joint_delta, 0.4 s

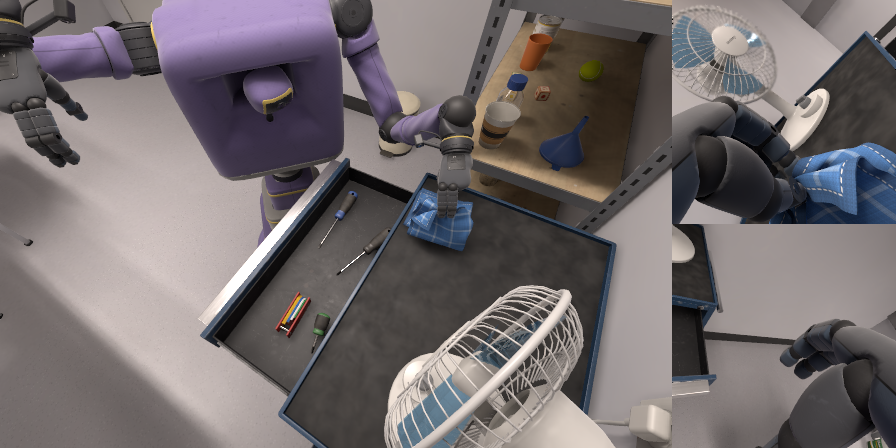R joints 122 59 -75 112 -92 98 -127, 437 -280 477, 0 0 -100, 100 0 0, 83, tips 17 -11 104, 26 92 107, 7 92 107. L joints 29 16 13 109 37 -80 -31, 561 333 220, 43 -1 -90, -81 43 -39, 0, tips 17 -32 106, 26 -46 108, 7 -46 108. Torso joints 409. Camera 903 47 772, -55 8 -83, 22 97 -6

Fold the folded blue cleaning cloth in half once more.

R500499500499500500500500 L434516528542506508484501t502483494i500512494m500508496
